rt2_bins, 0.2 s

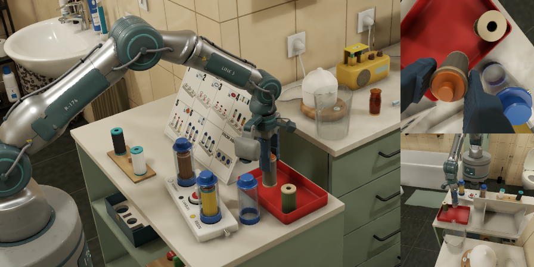R 682 183 920, -1 0 -100, -62 -78 1, 40. Base. Camera 394 -1164 1838, 7 86 -50, 99 -14 -10

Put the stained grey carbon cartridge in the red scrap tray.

0 130 128 123 128 128 128 253 128 128 128
